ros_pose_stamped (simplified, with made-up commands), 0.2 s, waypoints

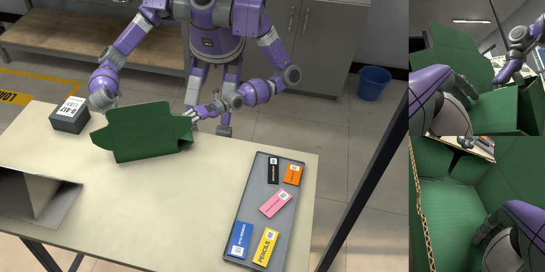R 565 -156 817, 1 0 -100, 28 96 0, 42, tips 15 19 124, 21 76 125, 4 76 125, -12 76 122. L 454 22 857, 44 -64 -63, -64 27 -72, 75, tips 14 -2 124, 21 -93 125, 3 -90 125, -13 -93 121. Base. Camera 1414 398 1916, -64 -20 -74, -28 96 -2
right_pose: {position: {x: 0.5651, y: -0.1561, z: 0.8173}, orientation: {x: 0.139, y: 0.990, z: 0.001, w: 0.005}}
right_gripper: {position: 0.0421}
right_thumb: {thumb_x: 0.0149, thumb_y: 0.0186, thumb_z: 0.1238}
right_index: {index_x: 0.0211, index_y: 0.0756, index_z: 0.1251}
right_middle: {middle_x: 0.0038, middle_y: 0.0757, middle_z: 0.1250}
right_ring: {ring_x: -0.0121, ring_y: 0.0760, ring_z: 0.1217}
left_pose: {position: {x: 0.4541, y: 0.0219, z: 0.8573}, orientation: {x: -0.429, y: 0.796, z: -0.425, w: 0.046}}
left_gripper: {position: 0.0748}
left_thumb: {thumb_x: 0.0145, thumb_y: -0.0016, thumb_z: 0.1240}
left_index: {index_x: 0.0211, index_y: -0.0926, index_z: 0.1249}
left_middle: {middle_x: 0.0032, middle_y: -0.0901, middle_z: 0.1252}
left_ring: {ring_x: -0.0126, ring_y: -0.0933, ring_z: 0.1213}
base: {forward: 0.0000, left: 0.0000, turn_left: 0.000}

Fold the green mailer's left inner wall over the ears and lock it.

right_pose: {position: {x: 0.5644, y: -0.1564, z: 0.8136}, orientation: {x: 0.138, y: 0.990, z: -0.002, w: 0.003}}
right_gripper: {position: 0.0395}
right_thumb: {thumb_x: 0.0149, thumb_y: 0.0176, thumb_z: 0.1238}
right_index: {index_x: 0.0211, index_y: 0.0756, index_z: 0.1261}
right_middle: {middle_x: 0.0038, middle_y: 0.0757, middle_z: 0.1260}
right_ring: {ring_x: -0.0121, ring_y: 0.0758, ring_z: 0.1216}
left_pose: {position: {x: 0.4619, y: 0.0194, z: 0.8601}, orientation: {x: -0.416, y: 0.807, z: -0.413, w: 0.071}}
left_thumb: {thumb_x: 0.0145, thumb_y: -0.0020, thumb_z: 0.1240}
left_index: {index_x: 0.0212, index_y: -0.0932, index_z: 0.1247}
left_middle: {middle_x: 0.0032, middle_y: -0.0913, middle_z: 0.1252}
left_ring: {ring_x: -0.0130, ring_y: -0.0936, ring_z: 0.1217}
